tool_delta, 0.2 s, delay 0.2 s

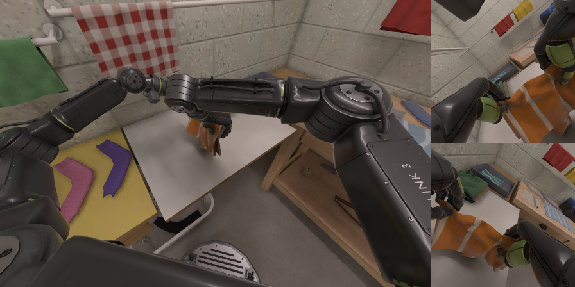R -5 352 373, -6 99 9, 82 0 57, 0, tips 17 42 122, 22 58 125, 4 57 124, -13 53 122, -27 54 109. L -85 327 491, 34 92 19, -77 39 -51, 0, tips 17 -43 122, 22 -58 125, 5 -59 124, -13 -54 121, -28 -55 110. Base. Head 12 48. Camera 502, 0 74 67, 100 0 0

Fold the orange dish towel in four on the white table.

R498501491499501500521t498486502i499508500m500509501r500512499l500512500 L501497490499496501499t501485494i498512496m500505498r500500500l500499500 B500500500
